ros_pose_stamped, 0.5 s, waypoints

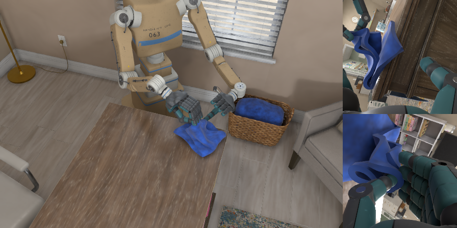R 793 -140 911, 79 43 -44, 21 48 85, 0, tips 0 -15 180, 43 8 184, 14 8 184, -14 8 184, -43 8 184. L 699 25 764, 29 -95 -11, -45 -3 -89, 150, tips 0 55 180, 43 -121 168, 14 -121 168, -14 -121 168, -43 -121 168. Camera 1728 -751 2145, -61 31 -73, 45 89 0
right_pose: {position: {x: 0.7933, y: -0.1401, z: 0.9112}, orientation: {x: 0.308, y: 0.790, z: 0.405, w: 0.343}}
right_gripper: {position: 0.0000}
right_thumb: {thumb_x: 0.0000, thumb_y: -0.0147, thumb_z: 0.1804}
right_index: {index_x: 0.0427, index_y: 0.0080, index_z: 0.1838}
right_middle: {middle_x: 0.0142, middle_y: 0.0081, middle_z: 0.1838}
right_ring: {ring_x: -0.0142, ring_y: 0.0081, ring_z: 0.1839}
right_little: {little_x: -0.0427, little_y: 0.0080, little_z: 0.1838}
left_pose: {position: {x: 0.6987, y: 0.0247, z: 0.7639}, orientation: {x: 0.271, y: -0.694, z: 0.665, w: 0.054}}
left_gripper: {position: 0.1497}
left_thumb: {thumb_x: 0.0000, thumb_y: 0.0549, thumb_z: 0.1801}
left_index: {index_x: 0.0427, index_y: -0.1205, index_z: 0.1681}
left_middle: {middle_x: 0.0142, middle_y: -0.1205, middle_z: 0.1681}
left_ring: {ring_x: -0.0142, ring_y: -0.1205, ring_z: 0.1681}
left_little: {little_x: -0.0427, little_y: -0.1205, little_z: 0.1681}

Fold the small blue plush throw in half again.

right_pose: {position: {x: 0.7939, y: -0.1584, z: 0.8901}, orientation: {x: 0.323, y: 0.778, z: 0.423, w: 0.333}}
right_thumb: {thumb_x: 0.0000, thumb_y: 0.0007, thumb_z: 0.1746}
right_index: {index_x: 0.0427, index_y: 0.0018, index_z: 0.1813}
right_middle: {middle_x: 0.0142, middle_y: 0.0018, middle_z: 0.1813}
right_ring: {ring_x: -0.0142, ring_y: 0.0018, ring_z: 0.1813}
right_little: {little_x: -0.0427, little_y: 0.0018, little_z: 0.1813}
left_pose: {position: {x: 0.6987, y: 0.0248, z: 0.7638}, orientation: {x: 0.271, y: -0.694, z: 0.665, w: 0.054}}
left_gripper: {position: 0.1504}
left_thumb: {thumb_x: 0.0000, thumb_y: 0.0555, thumb_z: 0.1801}
left_index: {index_x: 0.0427, index_y: -0.1208, index_z: 0.1675}
left_middle: {middle_x: 0.0142, middle_y: -0.1208, middle_z: 0.1675}
left_ring: {ring_x: -0.0142, ring_y: -0.1208, ring_z: 0.1675}
left_little: {little_x: -0.0427, little_y: -0.1208, little_z: 0.1675}
